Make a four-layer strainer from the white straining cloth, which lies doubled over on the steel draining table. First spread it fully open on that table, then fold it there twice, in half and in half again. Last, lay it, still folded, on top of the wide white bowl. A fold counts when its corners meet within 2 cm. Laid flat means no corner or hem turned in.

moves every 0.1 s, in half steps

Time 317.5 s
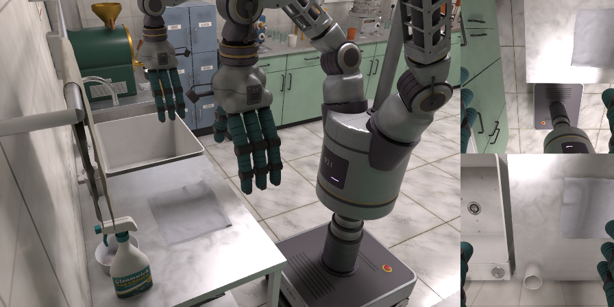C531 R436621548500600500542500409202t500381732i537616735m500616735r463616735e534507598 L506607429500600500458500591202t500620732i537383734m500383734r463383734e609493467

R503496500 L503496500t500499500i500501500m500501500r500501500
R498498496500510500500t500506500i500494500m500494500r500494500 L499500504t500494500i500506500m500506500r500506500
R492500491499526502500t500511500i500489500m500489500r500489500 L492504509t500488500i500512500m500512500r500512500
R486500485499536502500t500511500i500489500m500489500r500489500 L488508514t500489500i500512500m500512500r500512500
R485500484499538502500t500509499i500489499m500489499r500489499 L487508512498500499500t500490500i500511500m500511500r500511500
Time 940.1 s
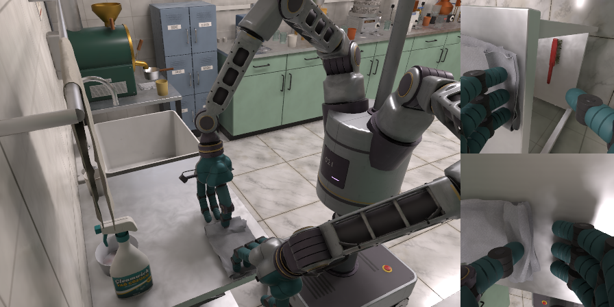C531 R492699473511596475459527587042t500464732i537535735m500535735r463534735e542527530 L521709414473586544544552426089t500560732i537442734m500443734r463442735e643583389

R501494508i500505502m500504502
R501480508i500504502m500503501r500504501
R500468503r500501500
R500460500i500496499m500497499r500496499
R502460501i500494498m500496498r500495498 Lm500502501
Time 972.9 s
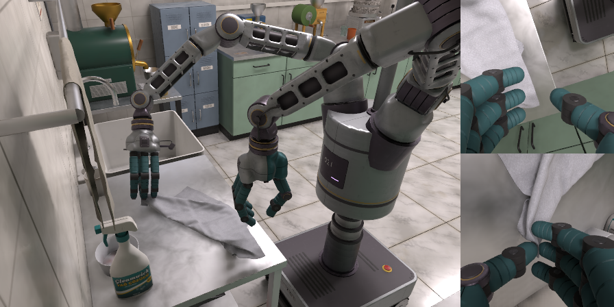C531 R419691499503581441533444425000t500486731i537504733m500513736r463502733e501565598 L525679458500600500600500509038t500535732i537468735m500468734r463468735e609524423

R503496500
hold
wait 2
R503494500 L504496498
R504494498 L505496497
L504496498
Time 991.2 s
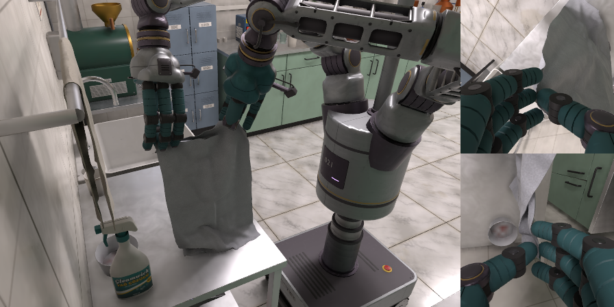C531 R454606446503593463550466420000t500486731i537504733m500513736r463502733e531520558 L504602468481589542462533414000t500514731i537496732m500487735r463499733e629540405

R474540560 L474542560502498504500
R472544566 L472544566503498505500
R470546572503500500500 L471546570
R467548575 L468550573503500503500e449532504
R467552575503500500500 L467552575503500503500e445536505
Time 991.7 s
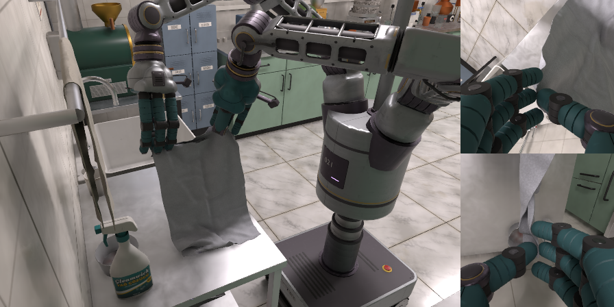C531 R446619463503593464550467420000t500486731i537504733m500513736r463502733e526521568 L496615486480587544462535414000t500514731i537496732m500487735r463499733e618544406

R466554576 L467556575
R468554573503500500500 L470554574502500504500
R472552571504500501500 L470554572
R474554567504500501500 L471556567
R473556564504500501500 L472558566e443536517
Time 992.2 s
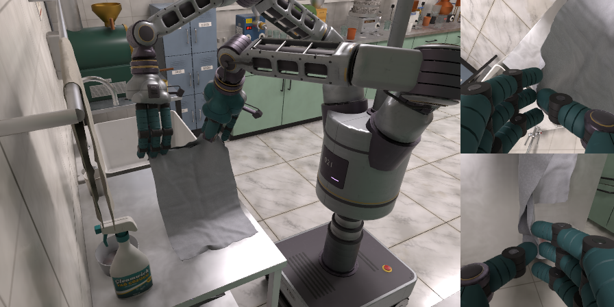C531 R437635482503594466550469419000t500486731i537504733m500513736r463502733e521524577 L487631504480587545462535415000t500514731i537496732m500487735r463499733e604550410

R471558564507502501500 L472558566
R472558563507500501500 L472560563
R473560561507500501500 L472560563
R474560560507500501500 L473562561
R476562558509502502500 L474564560
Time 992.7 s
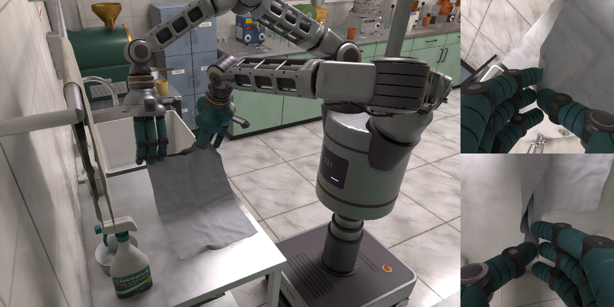C531 R429652498503596472550474417000t500486731i537504733m500513736r463502733e516531581 L479649521480587545462535415000t500514731i537496732m500487735r463499733e589558417

R477562554509500502500 L476564556e448542526
R478562553509500502500 L477564554
R478566550509500502500 L478568553
R479570548510502504500 L478574553
R479576548511502502500e480550477 L478576550
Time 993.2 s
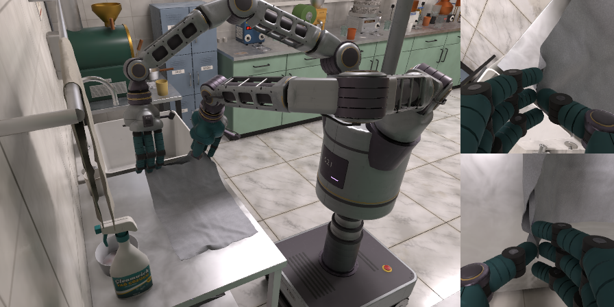C531 R423671512503598479550481415000t500486731i537504733m500513736r463502733e511540582 L473668536480587545462536415000t500514731i537496732m500487735r463499733e575567426

R481576547511500502500 L479578548
R483572541513500503500 L480574544e461554530
R486562538513500503500 L483566541
R488544529512500505500 L485552532
R492528525510500504500 L488538529
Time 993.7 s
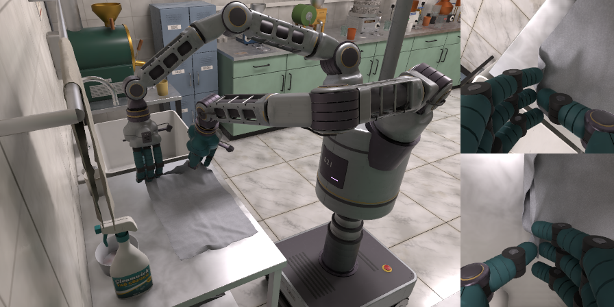C531 R418688522502599488550489414000t500485731i537504733m500513736r463502733e507551578 L467686547480587545462536415000t500514731i537496732m500487735r463499733e565578435

R493516520510500504500 L490526523
R493510518510500504500 L492520522
R495508512510500504500 L494516516
R498506509509502502500 L495512512
R502504504507504501500 L496508507
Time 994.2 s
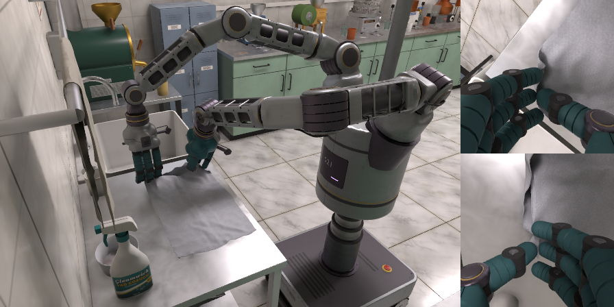C531 R416692527501600496549496413000t500485731i537504733m500513736r463502733e506554575 L465692552479587545462535414000t500514731i537496732m500487735r463499733e561582440

R503504500506506502500 L499506507
R504502498506506502500 L502502504
R504500498506506502500 L502500501
R503498500504504501500
hold
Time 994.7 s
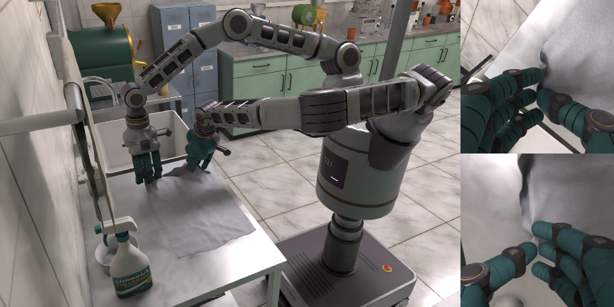C531 R416693527500600500546500411000t500485731i537504733m500513736r463502733e507555571 L464693553479587545462535414000t500514731i537496732m500487735r463499733e560582441

L503496500
hold
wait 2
L503496497
R504494498
hold
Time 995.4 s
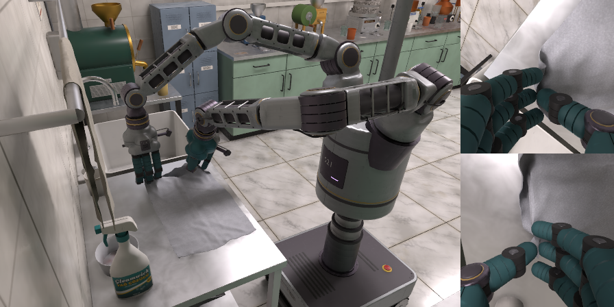C531 R416693526500600500546500411000t500485731i537504733m500513736r463502733e507555571 L464693553479587545462535414000t500514731i537496732m500487735r463499733e560582441

hold
L501496498
hold
hold
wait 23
R500504503498498499500
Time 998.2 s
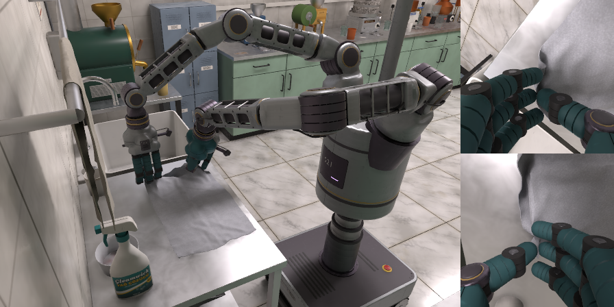C531 R416693526500600500546500411000t500485731i537504733m500513736r463502733e507555571 L464693553479587545462535414000t500514731i537496732m500487735r463499733e560582441

R498510509496494499500
R498516511494494498500
R499514510496494499500
R500514506
R500514503498498499500
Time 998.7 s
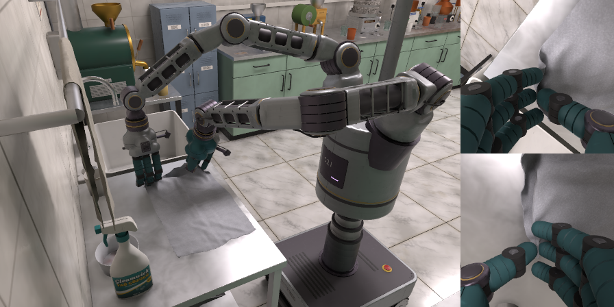C531 R415698529502600497550497413000t500485731i537504733m500513736r463502733e505559574 L464693553479587545462535414000t500514731i537496732m500487735r463499733e560582441

R502514501
R503514500499500502500
R504512498
R504510498
hold
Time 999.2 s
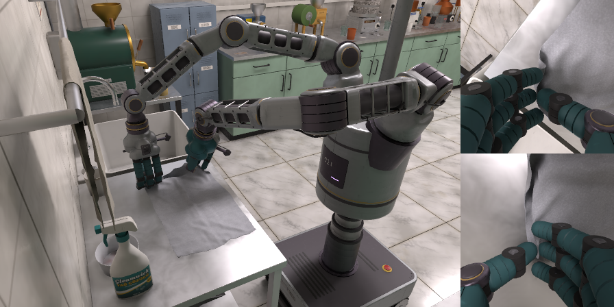C531 R415701529502600496550496414000t500486731i537504733m500513736r463502733e504562574 L464693553479587545462535414000t500514731i537496732m500487735r463499733e560582441

R504508501
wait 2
L503496500
hold
Rt500507497i500501500m500491497r500501500
Rt500497499i500510501m500500498r500511501
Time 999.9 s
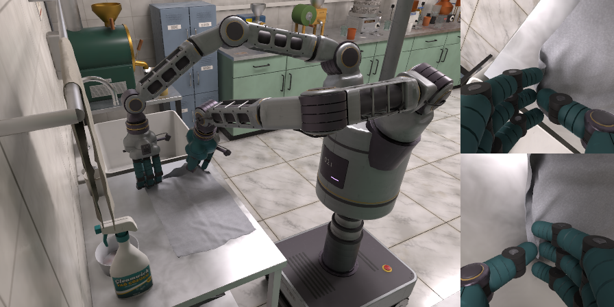C531 R415701529502600496550495414000t500486731i537504733m500513736r463503733e504562575 L464693553479587545462535414000t500514731i537496732m500487735r463499733e560582441

R504506498t500484501i500524502m500514499r500518501
Rt500477501i500520501m500522499r500526501
Ri500523501r500519501
Rt500478502i500522501m500518500r500517501
Rt500481502i500519501m500507500
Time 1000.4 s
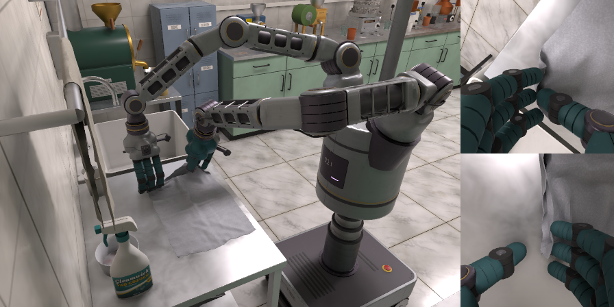C531 R415701528501600496550496414043t500466730i537536734m500537734r463532734e504562574 L464693553479587545462535414000t500514731i537496732m500487735r463499733e560582441

Rt500483502i500514500m500501500
Rt500487502i500507500
R503504505t500490502i500500501
R501504508t500492503i500493501
R499506510t500494503i500491500
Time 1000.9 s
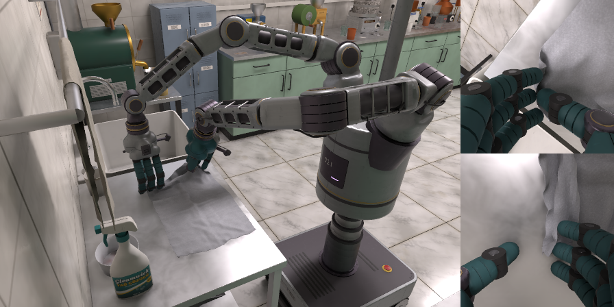C531 R414701529501600497550497414052t500456731i537541735m500536734r463535734e504562574 L464693553479587545462535414000t500514731i537496732m500487735r463499733e560582441

R501506508t500496503i500492500
R501506508t500497503i500496500
R501506508t500497503
R501508508t500497502
R501508508t500496502
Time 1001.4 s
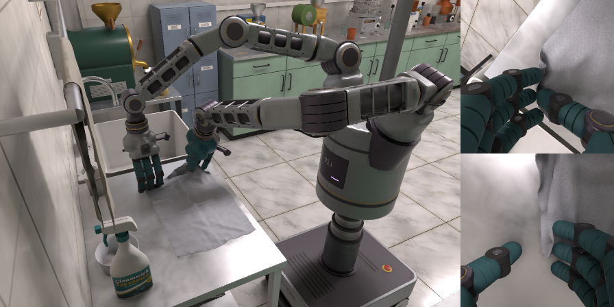C531 R413701530501600497550497413047t500461732i537536735m500536734r463535734e504562574 L464693553479587545462535414000t500514731i537496732m500487735r463499733e560582441

R501508511
R501508511
R501508511
R501508508
R501508508
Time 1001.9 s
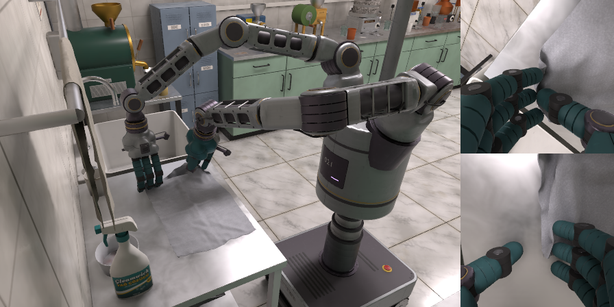C531 R413701531501600497550497413046t500462732i537536735m500536734r463535734e503563575 L464693553479587545462535414000t500514731i537496732m500487735r463499733e560582441

R502508510t500493502
R501508511
R501508511
R501508511t500492502
R502508510
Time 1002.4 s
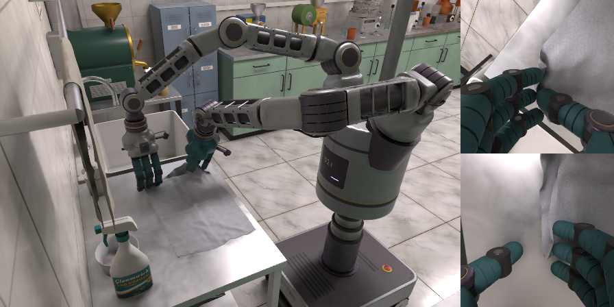C531 R412701533501600497550497414046t500462732i537536735m500536734r463535734e503563576 L464693553479587545462535414000t500514731i537496732m500487735r463499733e560582441

hold
R503500505
R503480505
R503458505
R503440500498500499500t500501499
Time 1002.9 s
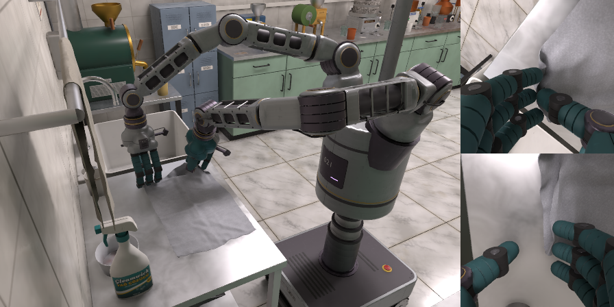C531 R412696534501600497550496414053t500455734i537536735m500536734r463535734e504560577 L464693553479587545462535414000t500514731i537496732m500487735r463499733e560582441

R504436498t500505498
R504440498t500506498
R503448500
R503468500
hold
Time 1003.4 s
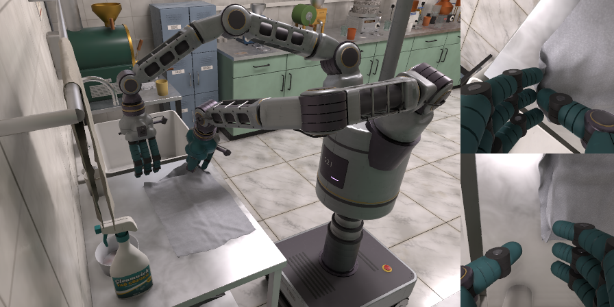C531 R412684534502600496550496414047t500461732i537536735m500536734r463535734e506553578 L464693553479587545462535414000t500514731i537496732m500487735r463499733e560582441

hold
hold
hold
R504494498
hold
hold
hold
hold
hold
hold
hold
hold
R503496500
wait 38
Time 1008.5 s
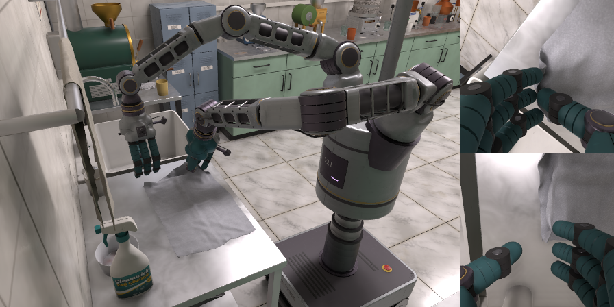C531 R412685534502600496550496414047t500461732i537536735m500536734r463535734e506554578 L464693553479587545462535414000t500514731i537496732m500487735r463499733e560582441

R502492501495514496500
R499490502491528492500
R496488505489536488500
R496490505489536488500
R497488503488534490500
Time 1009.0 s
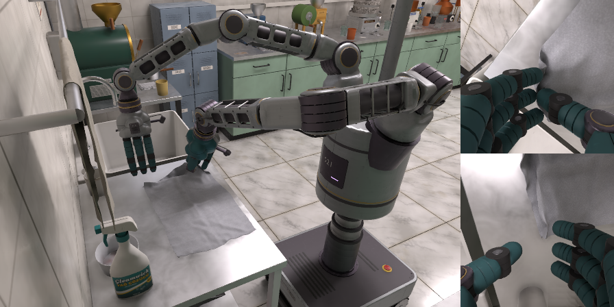C531 R411683534507599489528487405047t500461732i537535735m500536734r463536734e504558581 L464693553479587545462535414000t500514731i537496732m500487735r463499733e560582441

R497488503488534490500
R497486503488534490500
R499488502488534490500
R499490504488534490500
R499490504488534490500
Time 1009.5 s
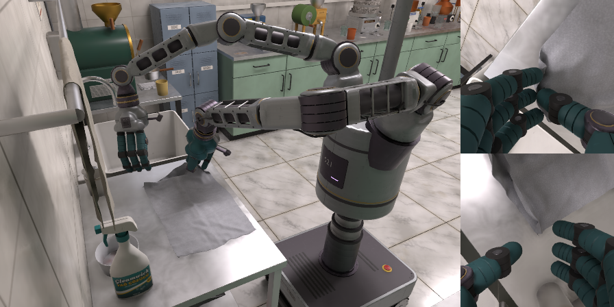C531 R409681534511596475495475403047t500461732i537535735m500536734r463536734e502561587 L464693553479587545462535414000t500514731i537496732m500487735r463499733e560582441

R499488504488534490500
R499486502488534490500
R499486502488534490500
R500488503488534490500
R500490503488534490500
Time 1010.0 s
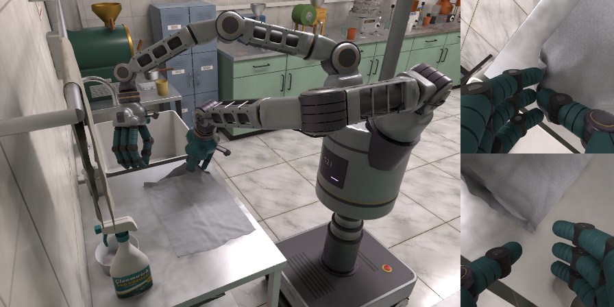C531 R408679535510592462462468413047t500461732i537535735m500536734r463536734e502560595 L464693553479587545462535414000t500514731i537496732m500487735r463499733e560582441

R500490503488532490500
R500488503488530492500
R500488503490526494500
R503490503492524493500
R503492500492520493500
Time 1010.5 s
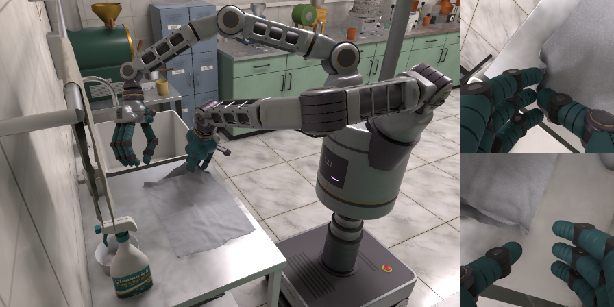C531 R407677535506587451438465430047t500461732i537535735m500536734r463536734e503557602 L464693553479587545462535414000t500514731i537496732m500487735r463499733e560582441

R500490500494516495500
R502492501495514496500
R503492500497510497500
R504494501497506497500
R503494500 L503496500498500499500
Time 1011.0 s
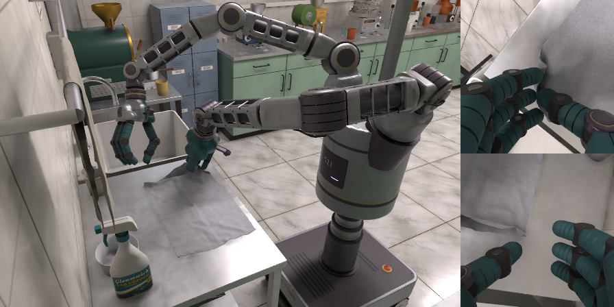C531 R407676536503585447429465439047t500461732i537535735m500536734r463536734e504555605 L464693553479587545462535414000t500514731i537496732m500487735r463499733e560582441

L503496503494500498500
L502496507488500495500
L504494511481500491500e467484556
L503494515474500488500e459476578
L503494518469500487500
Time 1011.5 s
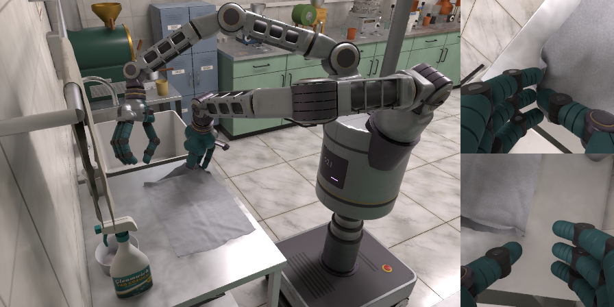C531 R407676536503585447429465439047t500461732i537535735m500536734r463536734e504555605 L465693555485593534464527411000t500514731i537496732m500487735r463499733e555578451

L501494520465498485500
L503494521463498484500
L503496521461500484500
L504496520464500487500
L504494514475500492500
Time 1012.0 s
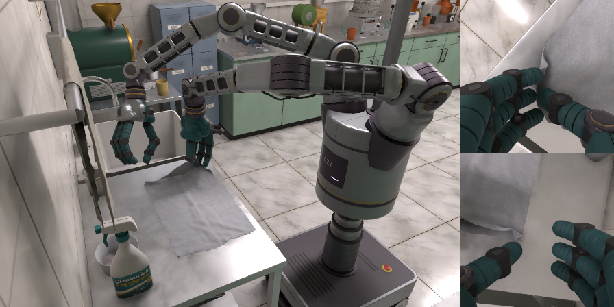C531 R406676536503585447429465439047t500461732i537535735m500536734r463536734e504555605 L465694559499600505466504406000t500514731i537496732m500487735r463499733e544572481

hold
R504496495
L503496497
hold
R503496503
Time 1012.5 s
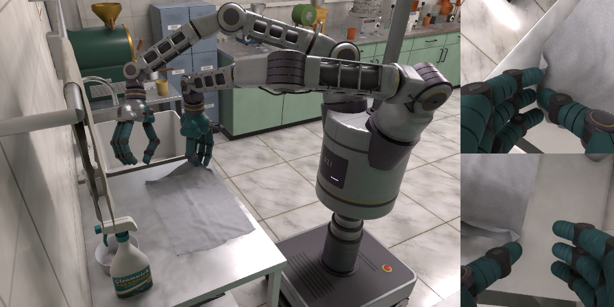C531 R407676535503585447429465439047t500461732i537535735m500536734r463536734e504555605 L465694559500600500466500406000t500514731i537496732m500487735r463499733e543571486

R503496503 L503496500
R503494503
hold
hold
hold
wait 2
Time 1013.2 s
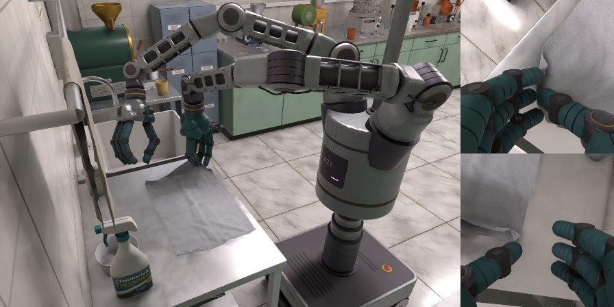C531 R406676536503585447429465439047t500461732i537535735m500536734r463536734e504555605 L465694559500600500466500406000t500514731i537496732m500487735r463499733e543571486

L504508498
L503518497
L501524493e495530503
L498520487e496530499
L499516483
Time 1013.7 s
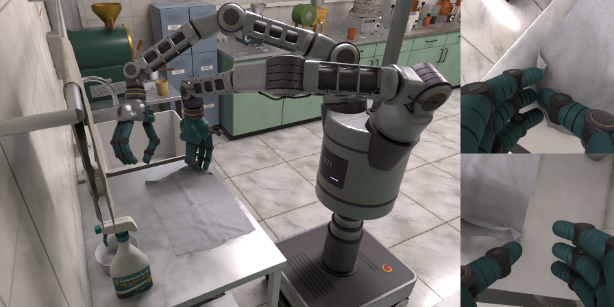C531 R406676536503585447429465439047t500461732i537535735m500536734r463536734e504555605 L465699557500600500466500406000t500514731i537496732m500487735r463499733e543575485

L499512486
L499510489
L499510492i500499500m500508497
L501508493t500502499i500491502m500500499r500491502
L504510495t500517501i500475503m500484500r500476502
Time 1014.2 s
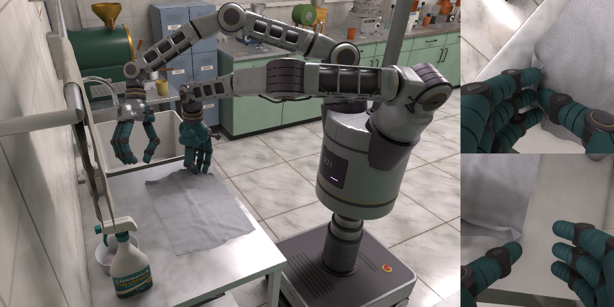C531 R407676536503585447429465439047t500461732i537535735m500536734r463536734e504555605 L464701555500600500466500406000t500515730i537492733m500487735r463495734e543577484

Lt500525501i500466502m500478499r500470501
Lt500528501i500470501m500478500
L504508501t500526501i500474501m500475501r500485500
L506508505t500521501i500482501m500480501r500485501
L506506508t500516501i500485501m500483501r500486501
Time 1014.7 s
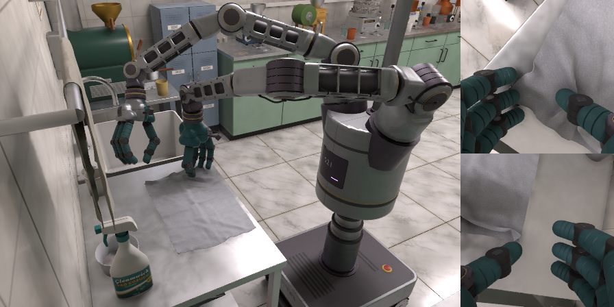C531 R407676536503585447429465439047t500461732i537535735m500536734r463536734e504556605 L464702556500600500466500406059t500546731i537455734m500458733r463464734e543577484

L508508509t500511501i500495501m500488501r500488501
L509508508t500500501i500500501m500498501r500501500
L511508509t500492500i500505501m500504501r500507500
L511508509t500487498i500506499m500506500r500510499
L509508508
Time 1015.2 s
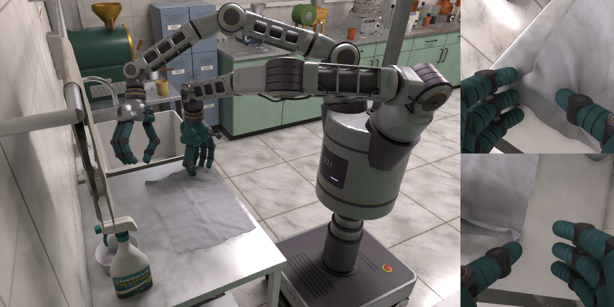C531 R406676536503585447429465439047t500461732i537535735m500536734r463536734e504555605 L465702558500600500466500406052t500541730i537459733m500461733r463467734e542577486

L509508508t500492499i500503500m500503501r500505500
L508506507m500501501r500503500
L508506507t500500501
L509506508m500499502
L511506509i500499501r500500501
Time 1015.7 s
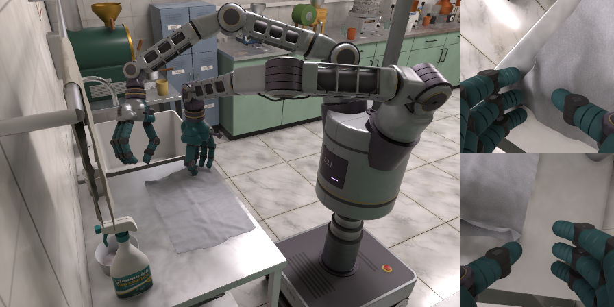C531 R407676536503585447429465439047t500461732i537535735m500536734r463536734e504555605 L465702560500600500466500406043t500537730i537463733m500466733r463471733e542576487

L509506511t500502501i500498501m500497502
L508506509t500502501
L508506509
L509506511t500502501
L509506511
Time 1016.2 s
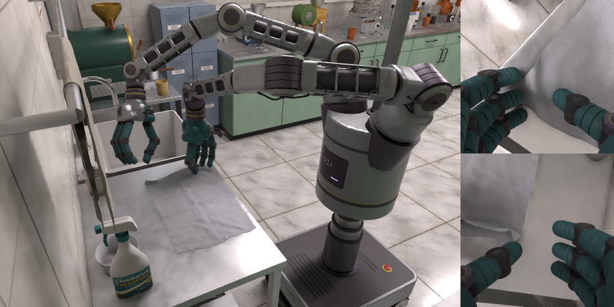C531 R407676536503585447429465439047t500461732i537535735m500536734r463536734e504555605 L466702562500600500466500406044t500539731i537462734m500466733r463471734e542576488

L511506509r500499501
L509508508
L508508507
L507506504
L507498501
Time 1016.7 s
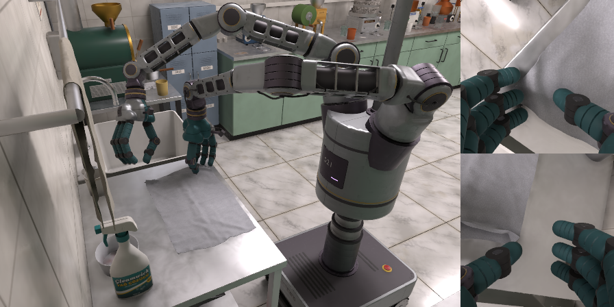C531 R406676536503585447429465439047t500461732i537535735m500536734r463536734e504555605 L467702563500600500466499406046t500540731i537462734m500466733r463472734e542576489

L507486501i500499501
L504462501e501494498
L503436500e503484497
L503428497t500503500i500498500m500496500r500488500
L506440500
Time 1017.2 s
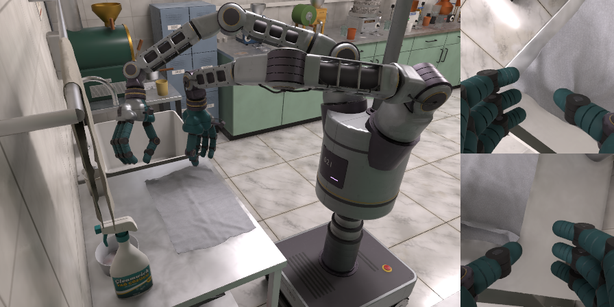C531 R407676536503585447429465439047t500461732i537535735m500536734r463536734e504555605 L467690563499600500466500406052t500541731i537460735m500461734r463465735e543570487

L505454497
L507466492498496499500
L513470482498492499500r500499500
L519472472501490498500
L524472460501486498500
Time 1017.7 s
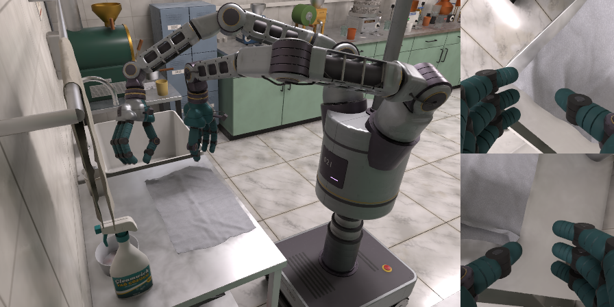C531 R406676536503585447429465439047t500461732i537535735m500536734r463536734e504555605 L470682559500600500471500404055t500543731i537459735m500459734r463459735e546563483

L529474451500482500500e515484455
L537476442500478500500
L542478433500476497500
L547476422501472496500
L551478414501468496500e538472432
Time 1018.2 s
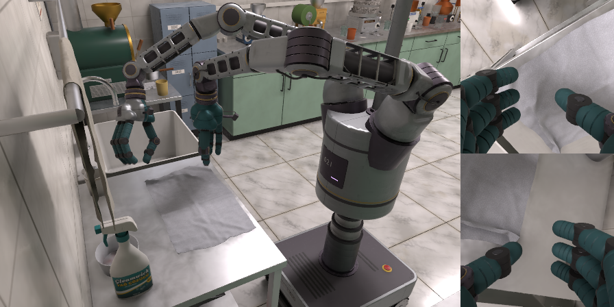C531 R406676536503585447429465439047t500461732i537535735m500536734r463536734e504555605 L479676542498600500494500400055t500543731i537459735m500459734r463459735e553554468

L554482407500466497500e543474429
R504496498 L556484405500464497500e545474433
L557486404501464496500
L557486404500464494500
L557490404500466494500
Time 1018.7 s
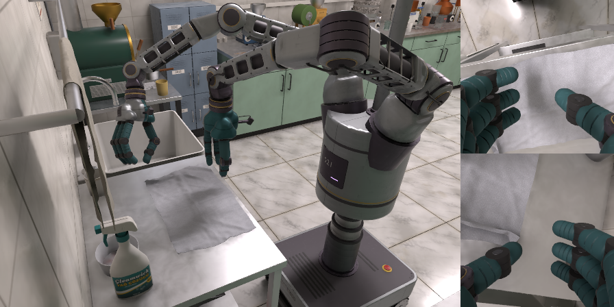C531 R407676536504585447429465439047t500461732i537535735m500536734r463536734e504556605 L493673518498600500526501404055t500543731i537459735m500459734r463459735e568542448

L556490405500466497500e553478445
R503496500 L560492404500464497500e556480445
L558492405501464496500e556480451
L557494404500464494500e556480456
L557494404498464496500e557480462
